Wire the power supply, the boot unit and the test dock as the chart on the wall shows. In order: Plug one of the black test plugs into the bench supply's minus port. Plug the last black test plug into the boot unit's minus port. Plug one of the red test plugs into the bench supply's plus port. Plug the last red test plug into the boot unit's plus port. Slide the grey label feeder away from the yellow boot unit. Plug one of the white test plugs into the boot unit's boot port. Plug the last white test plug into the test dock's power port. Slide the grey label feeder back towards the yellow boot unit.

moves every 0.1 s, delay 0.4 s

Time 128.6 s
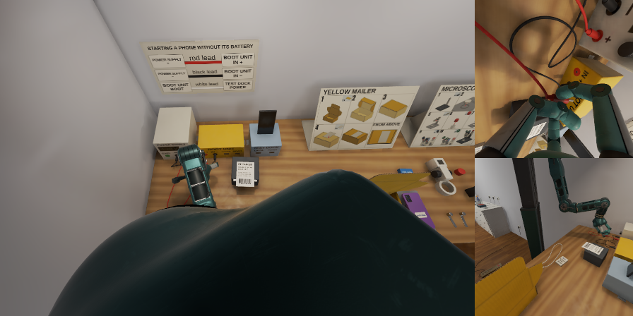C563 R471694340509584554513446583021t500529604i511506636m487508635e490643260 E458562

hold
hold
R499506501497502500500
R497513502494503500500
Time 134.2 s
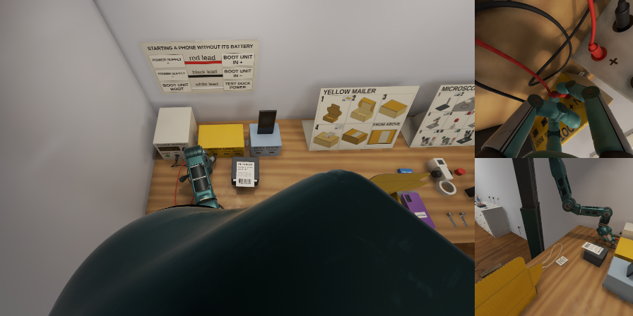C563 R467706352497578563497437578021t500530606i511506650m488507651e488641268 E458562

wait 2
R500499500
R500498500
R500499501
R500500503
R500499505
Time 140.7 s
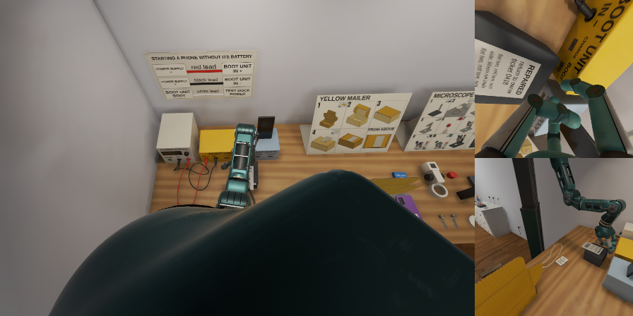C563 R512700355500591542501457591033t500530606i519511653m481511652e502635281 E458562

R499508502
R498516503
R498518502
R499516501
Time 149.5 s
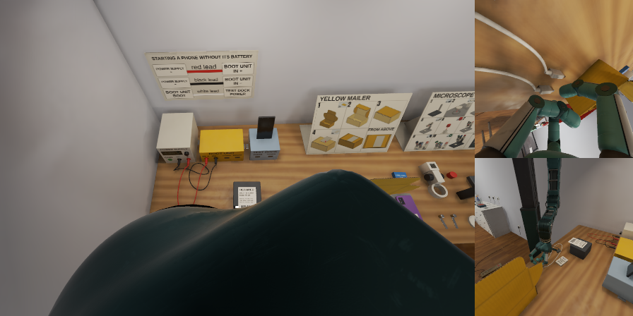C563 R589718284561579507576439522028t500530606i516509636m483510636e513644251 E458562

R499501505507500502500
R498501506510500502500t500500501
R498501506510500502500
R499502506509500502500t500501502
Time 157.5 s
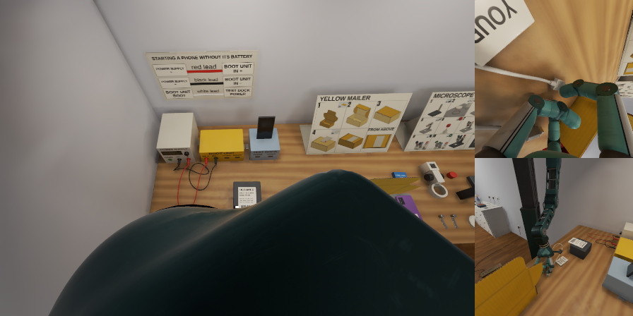C562 R588724299548576543578440520028t500529606i516509636m484509637e520642252 E458562

R496501506500510500500
R494501507499511500500
R494500506498510499500t500501501
R496500504499506499500t500501502
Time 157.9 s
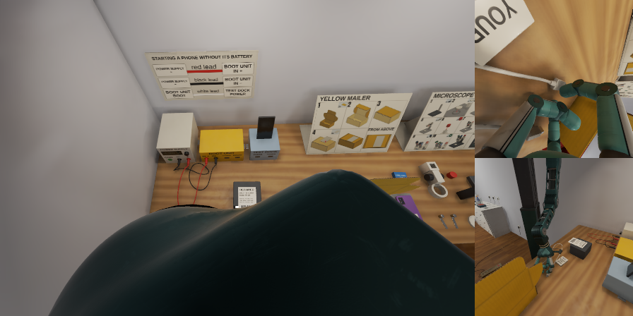C562 R588724299548577543578440519028t500528603i516509636m484509637e520642252 E458562

R498501502500502500500t500501502
R500500500
Rt500499498
hold
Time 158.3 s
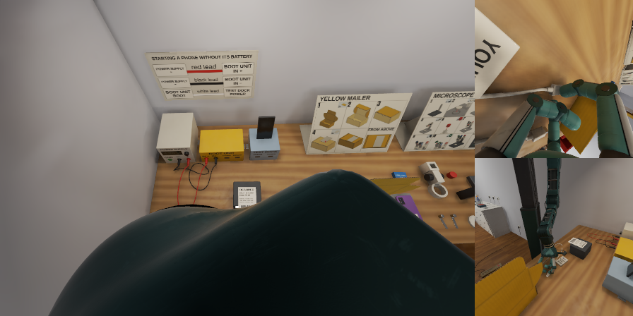C563 R585724301555577534580440508028t500529604i517510637m484509637e516643252 E458562

hold
hold
hold
hold
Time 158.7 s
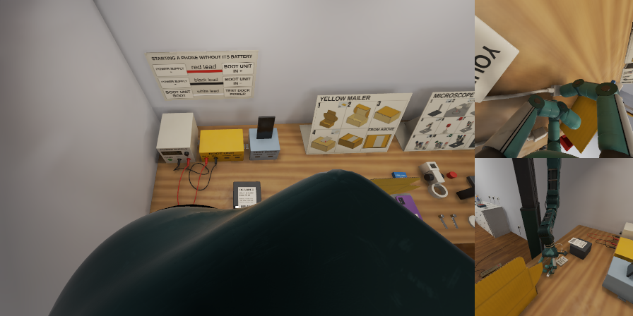C562 R585724302555577534580440507028t500529604i517510637m484509637e516643252 E458562

Rt500501501
Rt500501502
hold
hold
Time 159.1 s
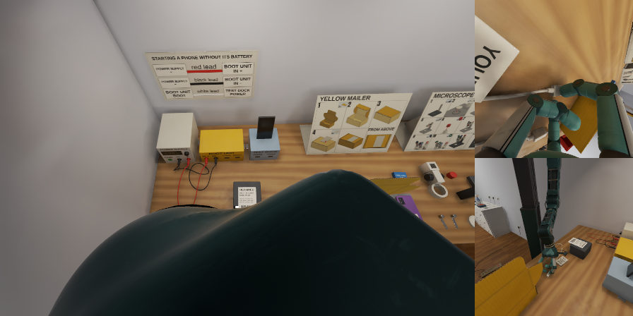C563 R585724302555577534580440507028t500528603i517510637m484509637e516643252 E458562

R499501502503501501500t500499498
R497500504505502501500
R497500503503502501500
R497501503498501500500
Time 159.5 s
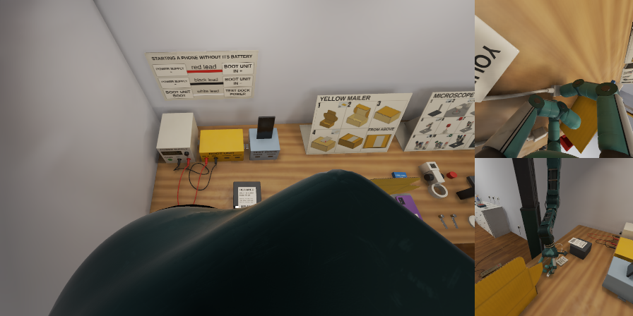C563 R585724302555577534580440507029t500529605i517510637m484509637e516643252 E458562

R498503502491501498500
R500503501485500496500t500501501
R501502499483500496500
R500502499485500496500t500501502
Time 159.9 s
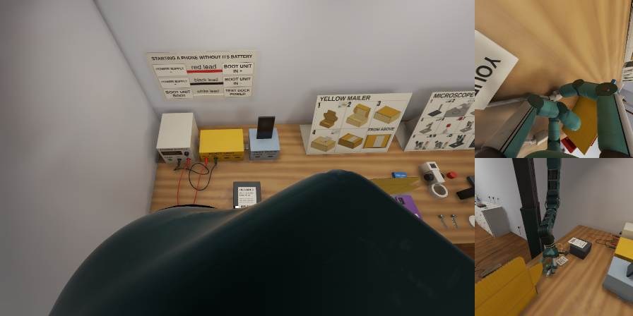C562 R584724303554576535581441503028t500528603i516509637m484509637e515643252 E458562

R500501499491500498500t500500502
Rt500500501
Rt500499498
hold
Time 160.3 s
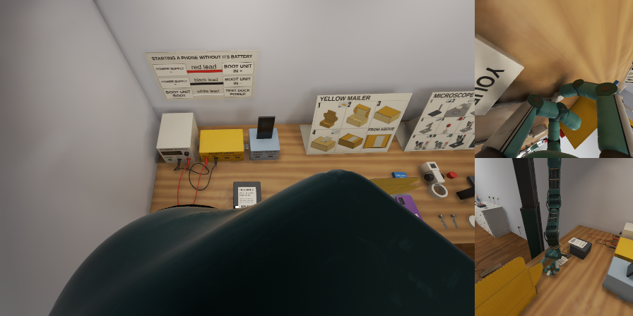C563 R584725302559579518577439515028t500529604i516509637m484509637e517642256 E458562

hold
Ri494496502m506496502
hold
Ri489494492m511494492
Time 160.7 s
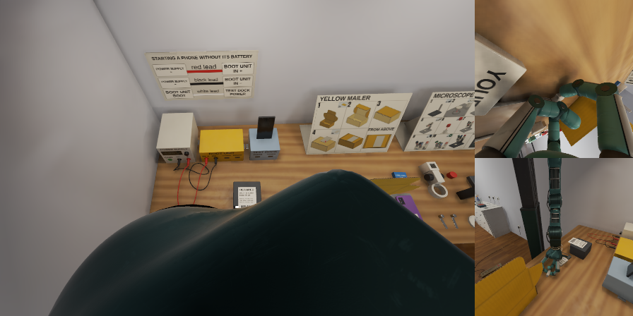C562 R584726302560579514577439519028t500529604i516509637m483510637e518641258 E458562

Rt500501501i489494490m511494490
Rt500501502
Rm511494492
Ri489494492
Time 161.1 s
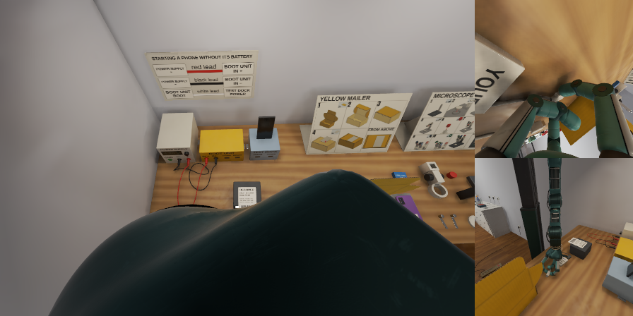C562 R585725302560579515577438518026t500528603i515509640m485509640e518641258 E458562

Rt500499498
hold
hold
hold
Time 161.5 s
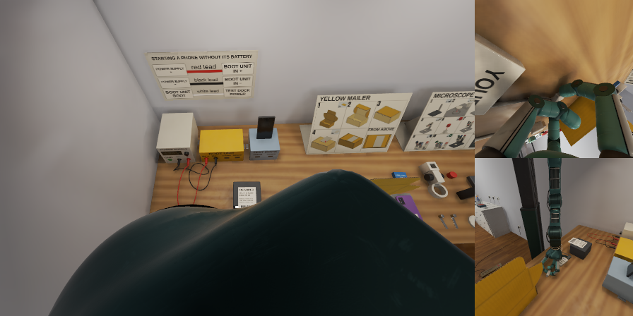C563 R584725302560579515577439519027t500529605i515509638m485509637e517641258 E458562

hold
hold
hold
hold
hold
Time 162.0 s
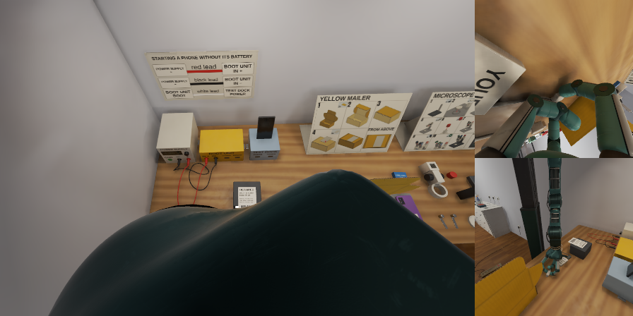C563 R584725302560579515577439519026t500528603i515509637m485509637e518641258 E458562

hold
hold
hold
hold
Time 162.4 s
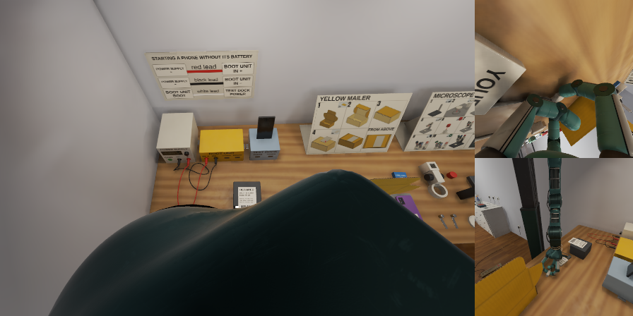C563 R584725302560579515577439519026t500528603i515509637m485509637e518641258 E458562

hold
hold
hold
hold
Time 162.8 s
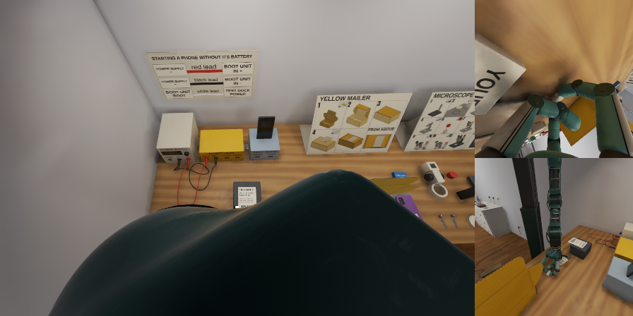C563 R584725302560579515577439519025t500528603i515509637m486508637e518641258 E458562

hold
hold
hold
hold
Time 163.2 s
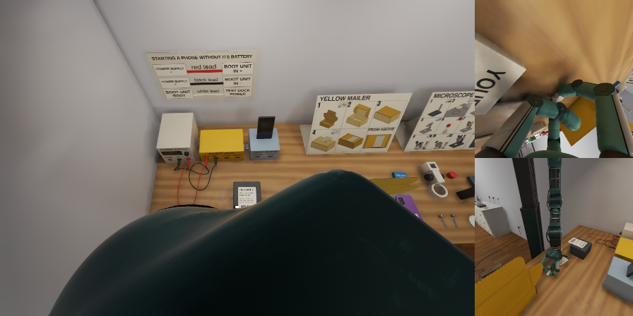C563 R584725302560579515577439519025t500528603i515509637m486508636e518641258 E458562

hold
R500498500
R500494500
R500486500
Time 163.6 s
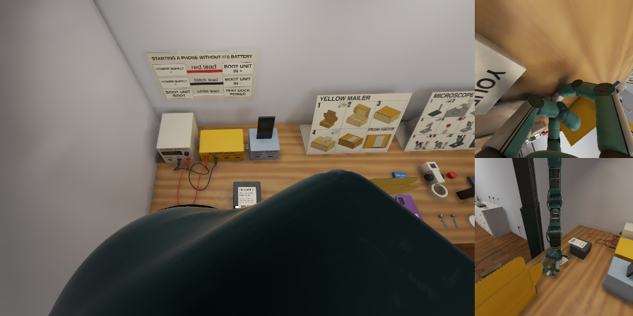C563 R584725302560579515577439519025t500528603i515509637m486508636e518641258 E458562

R500480501500499499500
R499477501500495498500
R497474501501490497500
R494465502502486496500
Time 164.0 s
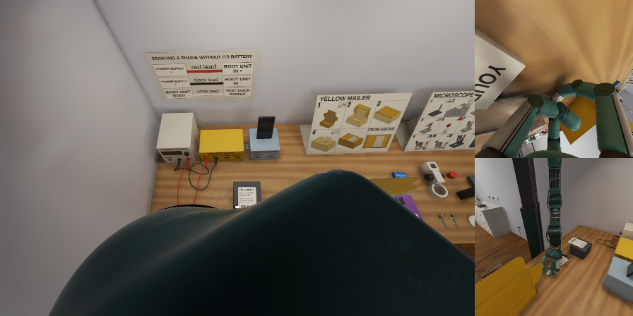C563 R584724302559579514577439519025t500528603i515509637m487508636e517642258 E458562

R491457504502485495500
R487455507501484496500
R484457511501484497500
R478461515502484497500
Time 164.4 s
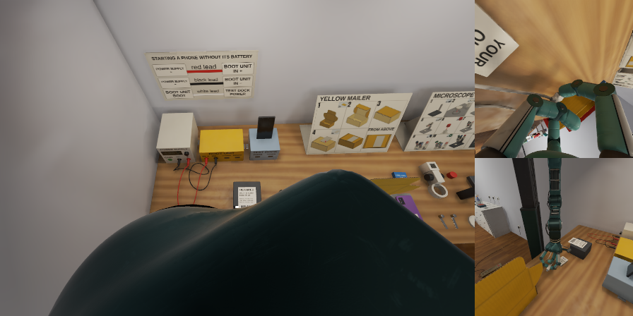C563 R583712303560577522573436526025t500528603i515509637m486508636e512643254 E458562

R473466518502484497500
R469473521502484498500
R468478525502484498500
R465484527501484499500
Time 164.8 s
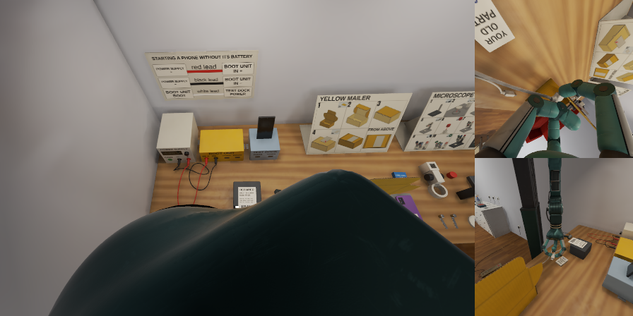C562 R577693307557573538561432541025t500528603i515509637m486508636e506645249 E458562

R463488527500484500500
R462494527500484501500
R462500527500484501500
R463504526499484501500
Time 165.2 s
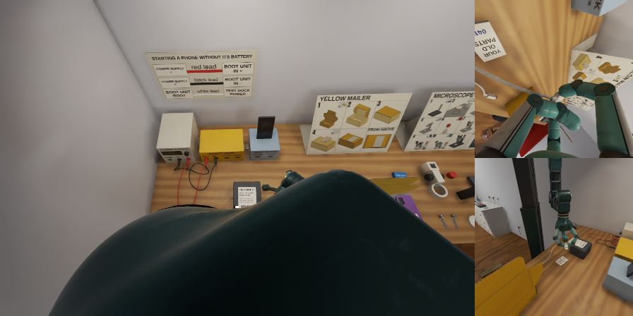C562 R563681317548570553547429552025t500528603i515509637m486508636e502646247 E458562

R463507525498484501500
R462510524497484501500
R461512524497484502500
R461515523496484502500
